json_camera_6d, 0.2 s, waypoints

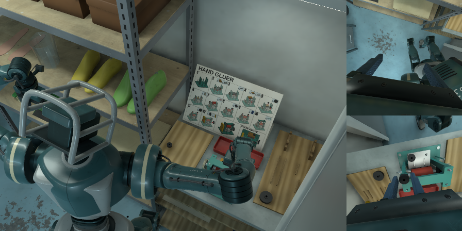R 253 237 1412, 2 62 78, -90 -33 29, 33. L -490 -21 1290, 2 62 78, 88 36 -31, 110. Base. Camera 1421, -2 -62 -79
{"right": {"position": [0.253, 0.237, 1.412], "rotation": [-0.438, 0.710, -0.551, -0.899, -0.330, 0.289], "gripper": 0.033}, "left": {"position": [-0.490, -0.021, 1.290], "rotation": [0.470, -0.698, 0.540, 0.882, 0.356, -0.307], "gripper": 0.110}, "base": [0.000, 0.000, 0.000]}

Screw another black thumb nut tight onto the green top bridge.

{"right": {"position": [0.252, 0.237, 1.412], "rotation": [0.009, 0.783, -0.622, -1.000, 0.022, 0.014], "gripper": 0.033}, "left": {"position": [-0.490, -0.020, 1.290], "rotation": [0.470, -0.698, 0.540, 0.882, 0.357, -0.307], "gripper": 0.110}, "base": [0.000, 0.000, 0.000]}
